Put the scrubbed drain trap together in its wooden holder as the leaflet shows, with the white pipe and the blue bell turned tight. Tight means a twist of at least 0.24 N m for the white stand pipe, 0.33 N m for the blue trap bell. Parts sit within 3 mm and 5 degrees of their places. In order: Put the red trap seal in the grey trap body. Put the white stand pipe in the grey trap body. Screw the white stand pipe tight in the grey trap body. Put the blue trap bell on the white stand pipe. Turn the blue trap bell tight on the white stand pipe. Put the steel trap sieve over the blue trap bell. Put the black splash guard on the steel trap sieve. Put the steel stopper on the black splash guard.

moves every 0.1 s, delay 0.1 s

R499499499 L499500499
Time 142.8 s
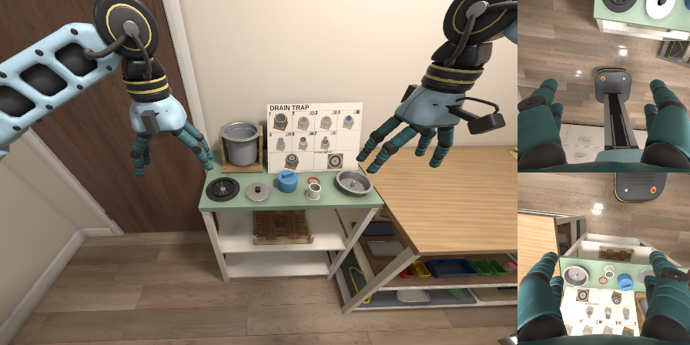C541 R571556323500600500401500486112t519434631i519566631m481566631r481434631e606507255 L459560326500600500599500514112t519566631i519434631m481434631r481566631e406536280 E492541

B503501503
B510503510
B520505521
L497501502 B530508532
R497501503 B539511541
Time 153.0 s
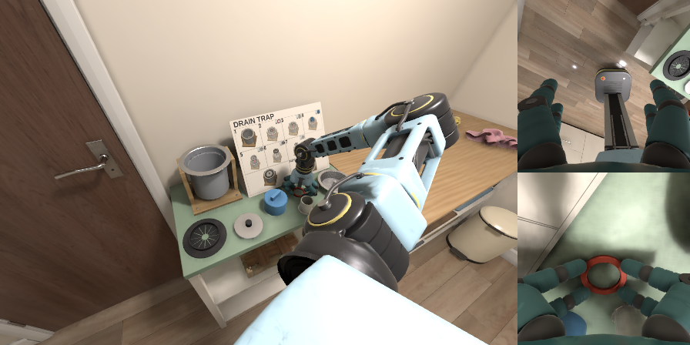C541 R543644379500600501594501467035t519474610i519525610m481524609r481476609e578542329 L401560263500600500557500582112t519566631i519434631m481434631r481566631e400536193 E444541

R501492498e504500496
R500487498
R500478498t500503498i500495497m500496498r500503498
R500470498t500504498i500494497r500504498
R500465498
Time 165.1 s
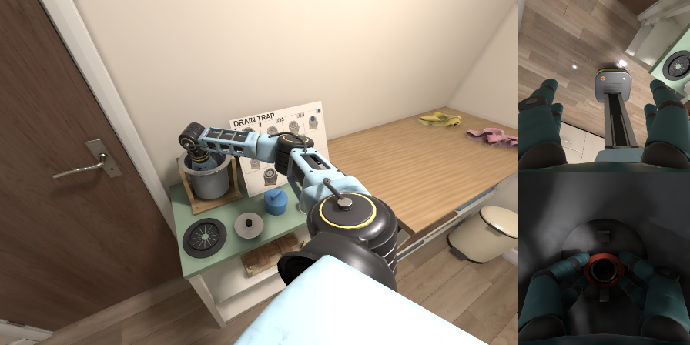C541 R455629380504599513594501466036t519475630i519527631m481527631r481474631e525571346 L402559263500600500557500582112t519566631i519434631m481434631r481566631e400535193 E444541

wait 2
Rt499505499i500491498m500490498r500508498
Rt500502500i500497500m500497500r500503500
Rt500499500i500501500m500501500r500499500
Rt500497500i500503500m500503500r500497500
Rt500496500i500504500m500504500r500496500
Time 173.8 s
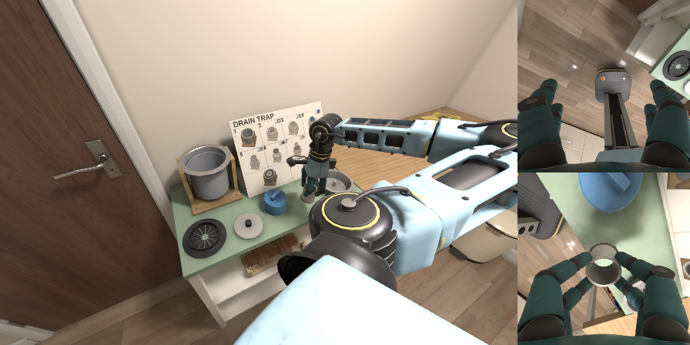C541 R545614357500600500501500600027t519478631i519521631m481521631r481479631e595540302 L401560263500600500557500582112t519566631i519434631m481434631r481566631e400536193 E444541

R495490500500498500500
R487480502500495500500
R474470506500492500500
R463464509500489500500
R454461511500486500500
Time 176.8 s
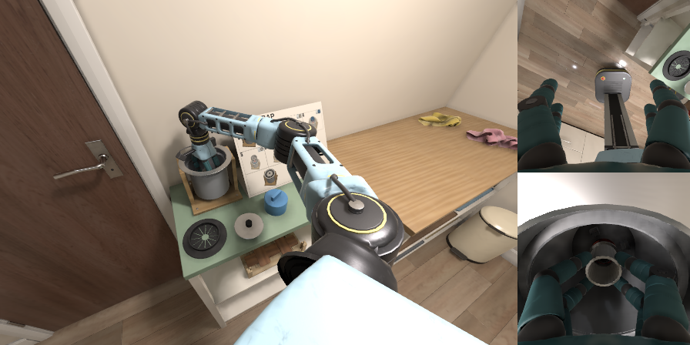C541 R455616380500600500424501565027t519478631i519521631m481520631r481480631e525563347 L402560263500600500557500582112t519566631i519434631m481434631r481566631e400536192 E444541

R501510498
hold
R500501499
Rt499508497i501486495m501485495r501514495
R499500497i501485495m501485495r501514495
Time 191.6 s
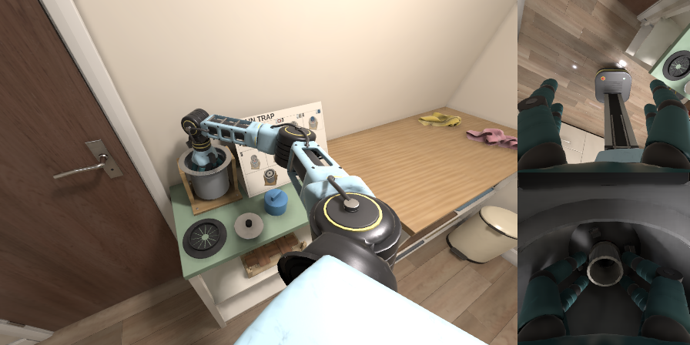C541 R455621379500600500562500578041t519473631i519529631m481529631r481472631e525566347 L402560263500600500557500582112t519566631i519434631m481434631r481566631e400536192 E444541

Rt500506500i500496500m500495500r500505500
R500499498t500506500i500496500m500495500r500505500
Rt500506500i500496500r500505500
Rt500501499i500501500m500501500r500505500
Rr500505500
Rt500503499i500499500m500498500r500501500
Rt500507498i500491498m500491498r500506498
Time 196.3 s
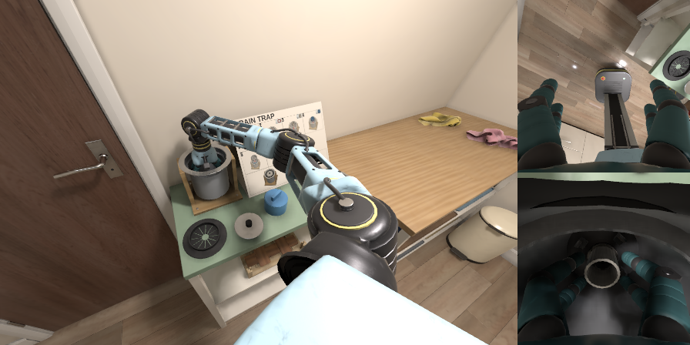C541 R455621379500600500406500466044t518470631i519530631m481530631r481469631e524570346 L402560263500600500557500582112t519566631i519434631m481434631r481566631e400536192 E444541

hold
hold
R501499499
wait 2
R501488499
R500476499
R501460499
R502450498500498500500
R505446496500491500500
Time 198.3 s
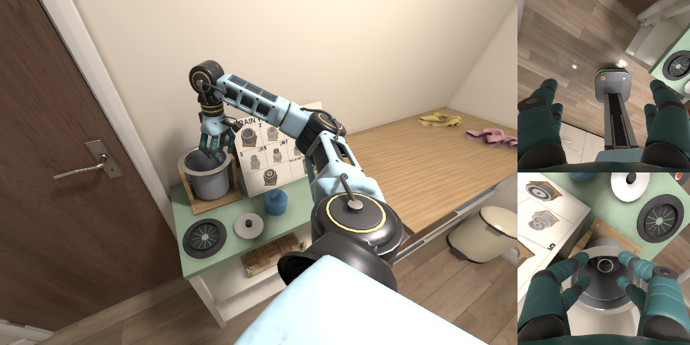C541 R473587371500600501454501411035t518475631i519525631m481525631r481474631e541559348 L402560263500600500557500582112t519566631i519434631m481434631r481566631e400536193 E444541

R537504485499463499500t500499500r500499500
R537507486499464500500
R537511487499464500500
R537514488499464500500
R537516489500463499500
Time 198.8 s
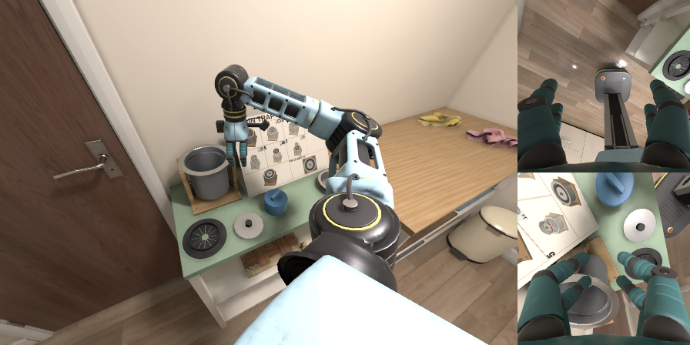C541 R488589366499600501506501400034t518475631i519525631m481525632r481475631e558556343 L402560263500600500557500582112t519566631i519434631m481434631r481566631e400536193 E444541

R536518489500464499500
R535519490500464499500e534489478
R535523491499464499500
R536526493499464500500
R538533495500467500500
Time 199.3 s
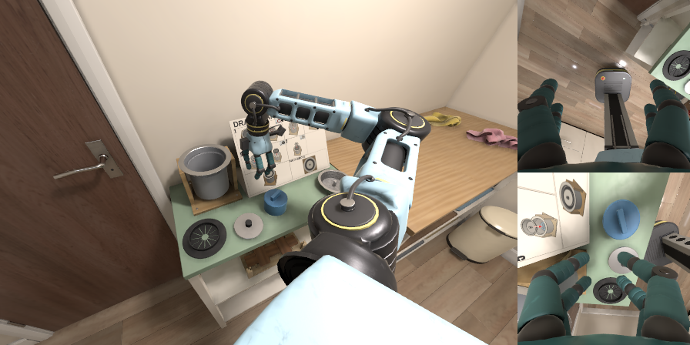C541 R503597362500600501556501417034t518475631i519525631m481525632r481475631e574550334 L402560263500600500557500582112t519566631i519434631m481434631r481566631e400536193 E444541

R537537497500471500500
R530535498500480500500
R521530499
R511518499
R505509499
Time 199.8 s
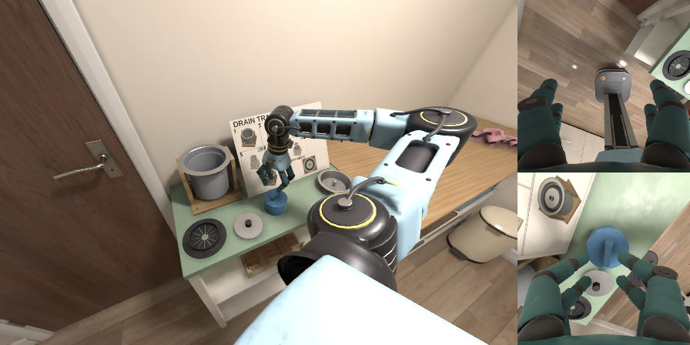C541 R516612361499600500583500444034t518475631i519525631m481525632r481475631e583546324 L402560263500600500557500582112t519566631i519434631m481434631r481566631e399536193 E444541

hold
hold
hold
R500505497501506500500t500504500i500496500m500494499r500504500
R500511496501511500500
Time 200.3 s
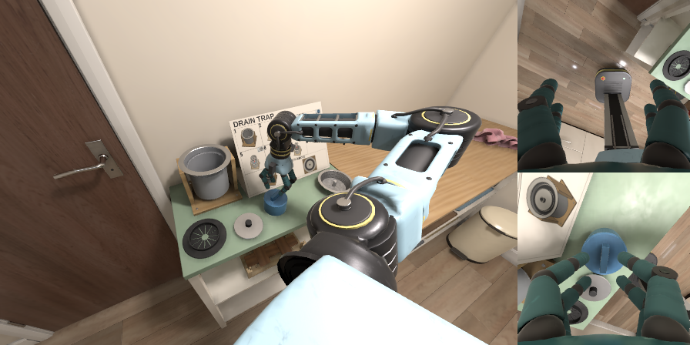C541 R517614361499600500583501444034t518475631i519525631m481525632r481475631e583545324 L402560263500600500557500582112t519566631i519434631m481434631r481566631e400536193 E444541

R500517495500512500500t500504500i500496500
R500519496500510500500t500501500
R500518498t500508498i500487496m500487496r500512497
R500515499t500503499i500495499m500495499r500505499
R500510499t500510497i500486495m500486495r500514495
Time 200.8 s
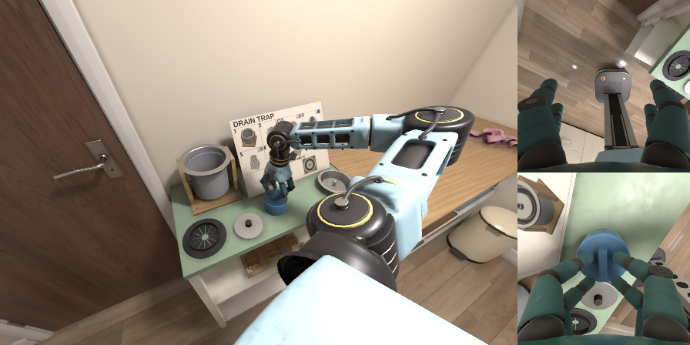C541 R517622360500600500575500433018t518482630i519516630m481515630r481483630e582545325 L402560263500600500557500582112t519566631i519434631m481434631r481566631e400536193 E444541

Rt500497501i500505502m500506502r500496502
hold
Rt500498501i500501501m500501501r500499501
Rt500510497i500486495m500485495r500514495
Rt500518493i500473487m500473487r500526487
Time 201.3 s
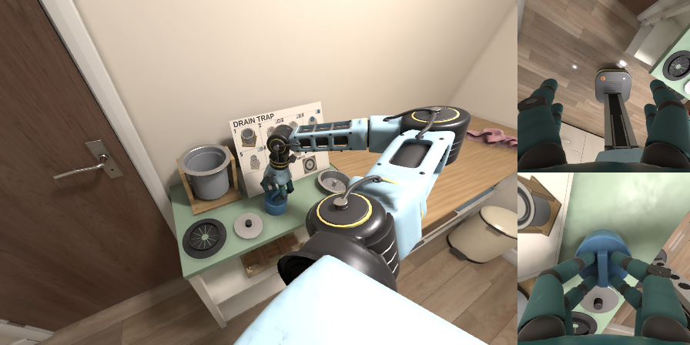C541 R517624360500600501574501433018t518482630i519516630m481516630r481483630e582546325 L402560263500600500557500582112t519566631i519434631m481434631r481566631e400536193 E444541

Rt500502501i500499501m500499501r500502501
Rt500501500i500497500m500496499r500505499
Rt500509497i500486494m500484493r500517493
Rt500517491i500474485m500473484r500528484
hold
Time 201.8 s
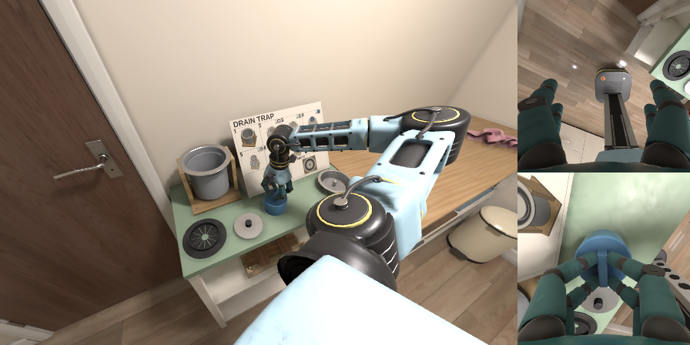C541 R517624360500600501575501433007t518487629i519510629m481511630r481488630e582546325 L402560263500600500557500582112t519566631i519434631m481434631r481566631e400536193 E444541

Ri500476486
Rt500515493r500526485
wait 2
R500490499
R500481499e503502497
R500469498e504500495
R500463497e504500495
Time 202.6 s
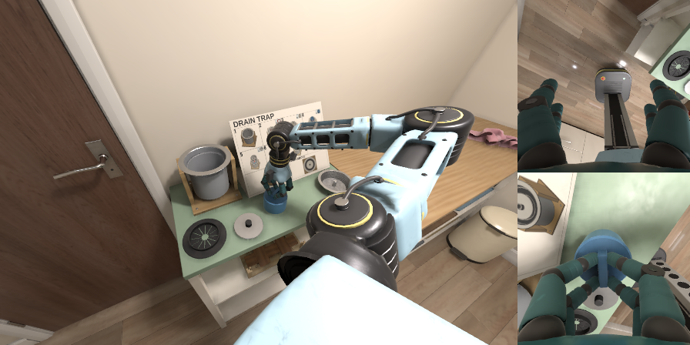C541 R517620360500600501575501433006t518488629i519510629m481511629r481489630e582545325 L402560263500600500557500582112t519566631i519434631m481434631r481566631e400536193 E444541

R500463497e503499496
R500470498e502501498
R500481499
hold
hold
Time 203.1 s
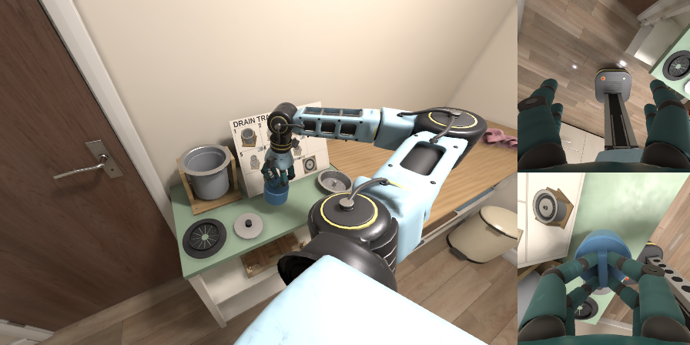C541 R517608360500600501575501433006t518488629i519510629m481511629r481489630e584545323 L402560263500600500557500582112t519566631i519434631m481434631r481566631e400536193 E444541

hold
R499488499
R496476500
R486461504
R475452506500499500500
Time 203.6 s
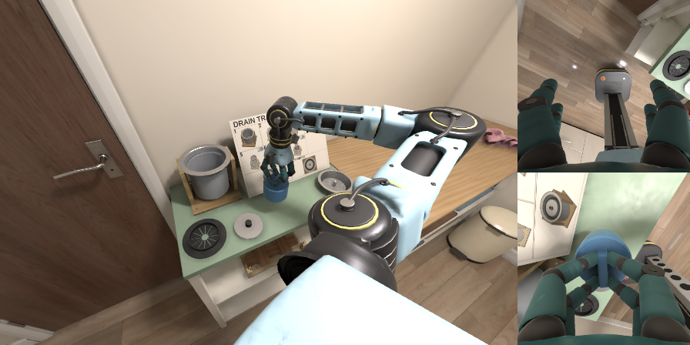C541 R517605360500600501575501433006t518488629i519510629m481511629r481489630e584546323 L402560263500600500557500582112t519566631i519434631m481434631r481566631e400536193 E444541

R464449510
R456450511500498500500
R450455514500498500500
R447461515500498500500
R444468516500498500500e432512534 Le500501501
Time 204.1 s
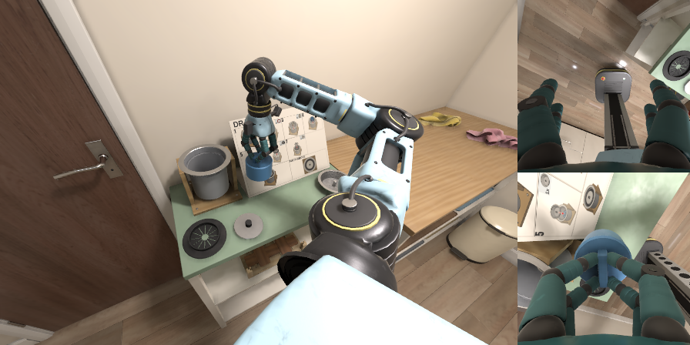C541 R500583366500600500576500435006t518488629i519510629m481510629r481489630e570551336 L402560263500600500557501582112t519566631i519434631m481434631r481566631e400536193 E444541

R443474516e434498526 Le500501502
R441478517501498500500e436487518
R438482517e435483512
R436492517e435482507
R437503517502499500500e439486501
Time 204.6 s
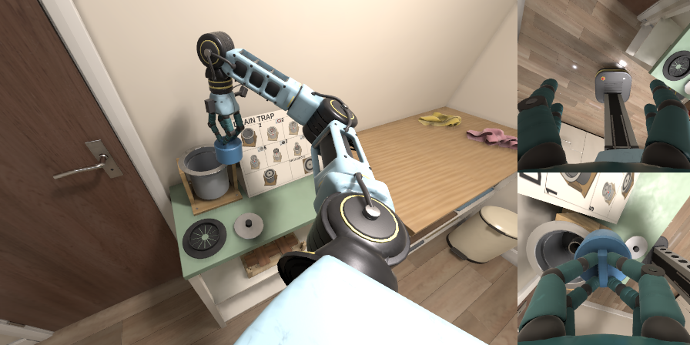C541 R478574373500600499577499437006t518488629i519510629m481510629r481489630e543551347 L402560263500600500557501582112t519566631i519434631m481434631r481566631e400536193 E444541

R446516514
R458527511t500514494i500476485r500526484
R473537507502499501500
R486545504
R495551502
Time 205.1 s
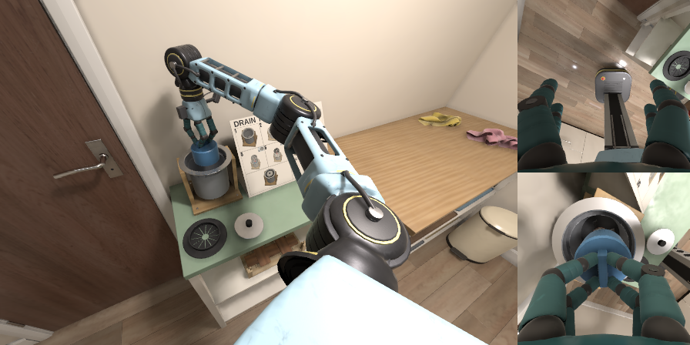C541 R457580379501600499578499438006t518488629i519510629m481510629r481489629e523548347 L402560263500600500557500582112t519566631i519434631m481434631r481566631e400536193 E444541

R500555502
R501554501
R501550500
R501541499
R501531498
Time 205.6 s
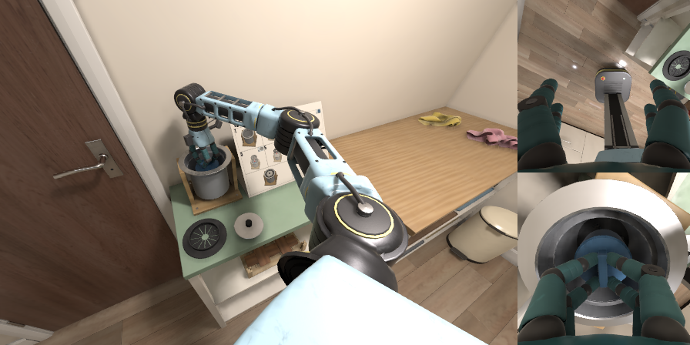C541 R455605380500600500579500438006t518487629i519510629m481510629r481489629e525556348 L402560263500600500557500582112t519566631i519434631m481434631r481566631e400536192 E444541

R501522499
R501517499
R500511499
hold
R501503499
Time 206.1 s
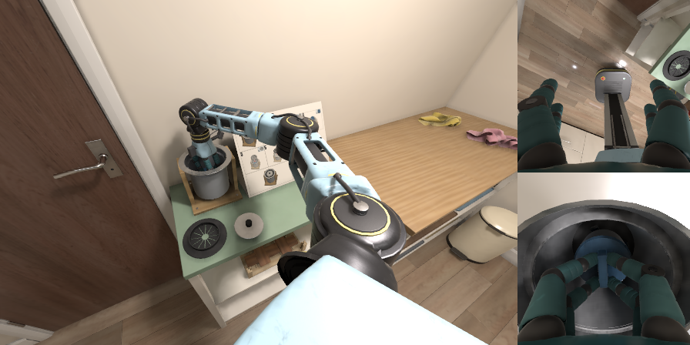C541 R455613380500600501578500438006t518487629i519509629m481510629r481489629e525560348 L402560263500600500557500582112t519566631i519434631m481434631r481566631e400536193 E444541

hold
hold
R501503500500521500500
R501503500500541500500
R501503500500557500500
R501503499500562500500
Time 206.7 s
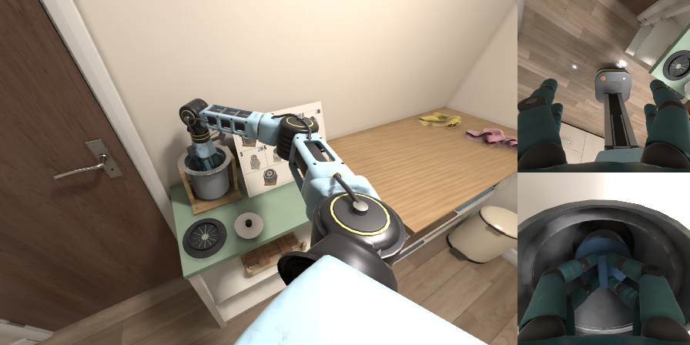C541 R455613381499600501571501430006t518487629i519509629m481510629r481489629e525560348 L402560263500600500557500582112t519566631i519434631m481434631r481566631e400536193 E444541

R501502499499564500500
R502502499499564500500e499499500
R502502499499564500500
R502502499500563499500
R502501499500563500500
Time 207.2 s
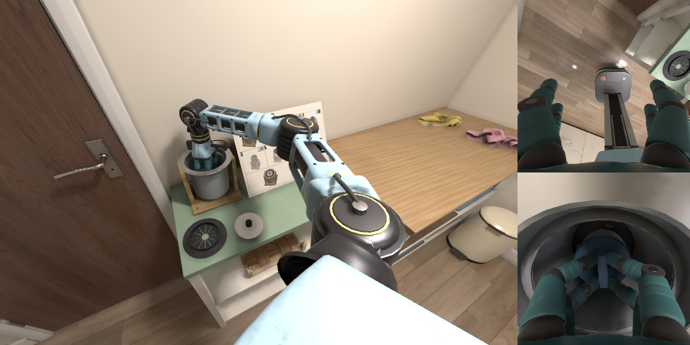C541 R455614380500600500480500402006t518487629i519509629m481510629r481489629e526560348 L402560263500600500557500582112t519566631i519434631m481434631r481566631e400536193 E444541

R502501499500560500500
R502501499500544500500i500478487r500525485
hold
Ri500482489m500470483r500520488
hold
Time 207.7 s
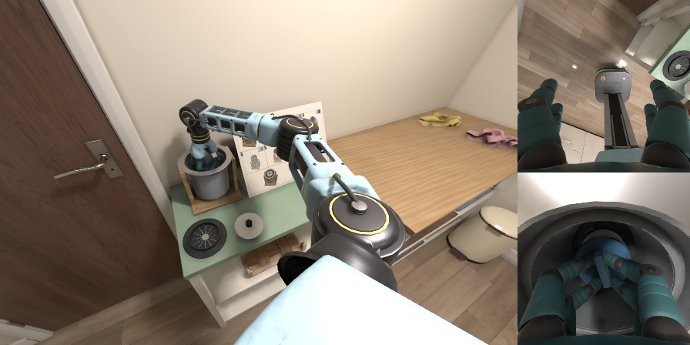C541 R456614380500600500421500439006t517484630i519506628m481515630r481493628e526561348 L402560263500600500557500582112t519566631i519434631m481434631r481566631e400536193 E444541

Rt502519492i500483490r500518489
hold
R502501499500504500500t501510497i500491496m500483493r500509495
Rt500499500i500500499m500501500r500501500
Rt500498500i500502500m500502500r500498500
Rt500496500i500504500m500503500r500496500
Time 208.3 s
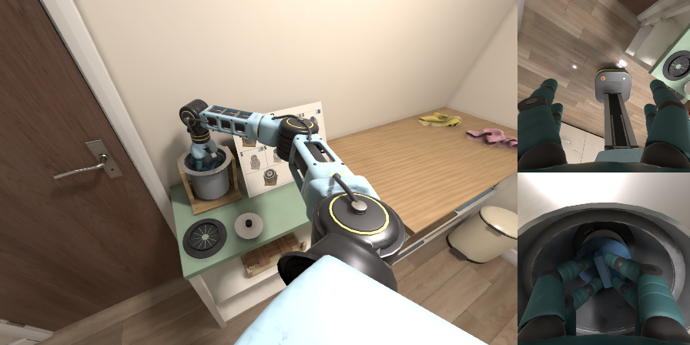C541 R456614380500600500420500440008t517483630i519507628m481517630r481493628e526561348 L402560263500600500557500582112t519566631i519434631m481434631r481566631e400536193 E444541

Rt500497500m500502500r500496500
hold
R500499499t500501500m500501500
hold
hold
hold
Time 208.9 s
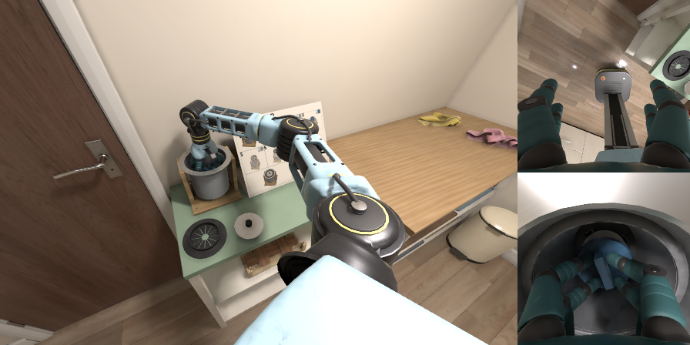C541 R456614380500600500419500442014t517480630i519511628m481521631r481488628e526561348 L402560263500600500557500582112t519566631i519434631m481434631r481566631e400536193 E444541

R501487499
R502474498
R505458497
R509449496t501499500i500505501m500499500r500495501
R518449496i500508501m500499500r500493501
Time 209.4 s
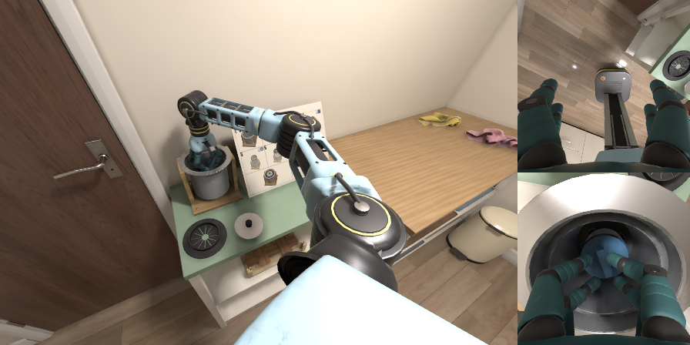C541 R457605380500600500419500442014t517481630i519511628m481521631r481488628e526559348 L402560263500600500557500582112t519566631i519434631m481434631r481566631e400536192 E444541

R529455497t501498501i500509502m500501500r500492502
R544466497t501498501i500507502r500494502
R557475498r500496502
R566487498i500503501r500497501
R570495499t501501500i500500501r500500501
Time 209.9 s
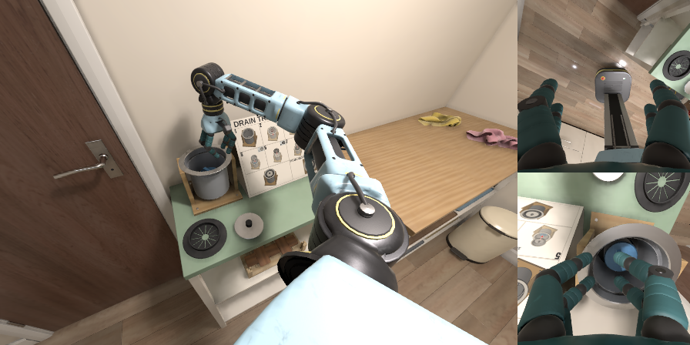C541 R472589379500600501419500442026t518478631i519520631m481522631r481480631e538554348 L402560263500600500557500582112t519566631i519434631m481434631r481566631e400536193 E444541

R571503499499499499500i500500501m500499500r500499500
R571507499
R571511500
R572514502
R571516503i500500499
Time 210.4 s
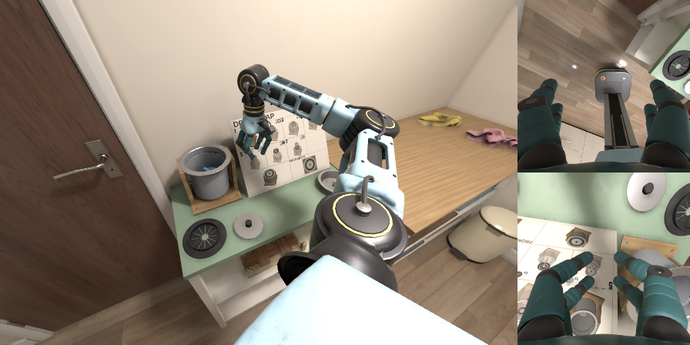C541 R499591379500600501419500441025t519479631i519521632m481521631r481479631e563554341 L402560263500600500557500582112t519566631i519434631m481434631r481566631e400536193 E444541

R570518504r500501500e542498469
R569519505e536499469
R568521506e531500470
R567523507e527500471
R566525507
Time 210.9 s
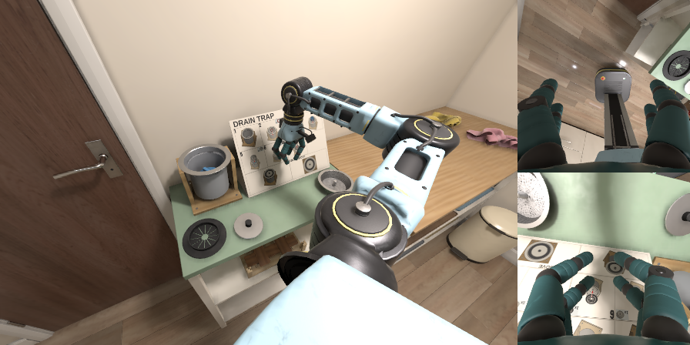C541 R531600382500600500419500441025t519479631i519521631m481521631r481479631e581552327 L402560263500600500557500582112t519566631i519434631m481434631r481566631e400536193 E444541

R565526509
R564527511
R563527512
R563528513501499499500e506504492
R562528513
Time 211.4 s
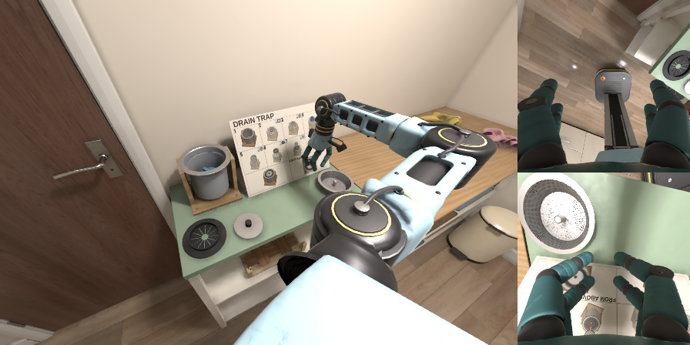C541 R558612387500600500419500441025t519479631i519521631m481521631r481480631e588552318 L401560263500600500557500582112t519566631i519434631m481434631r481566631e399536193 E444541

R558528513
R546526511
R532521507
R517513504
hold
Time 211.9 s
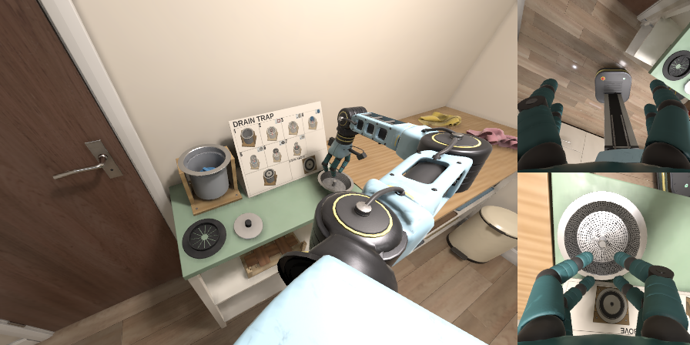C541 R578623392500600500420500440025t519479631i519521631m481521631r481480631e589554317 L401560263500600500557500582112t519566631i519434631m481434631r481566631e399536193 E444541

hold
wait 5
R499499499
hold
hold
hold
